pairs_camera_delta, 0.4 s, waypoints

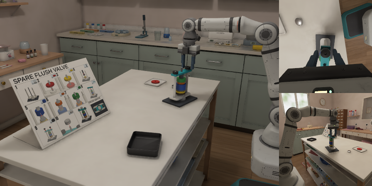R 266 -146 1540, 1 94 35, 81 20 -55, 45. Base. Camera 597, 0 -93 -35

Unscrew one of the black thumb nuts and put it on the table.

position x=+0 y=+0 z=-1 rotation rx=+0.0 ry=+27.5 rz=+10.4 | base forward=+0 left=+0 turn_left=+0.0
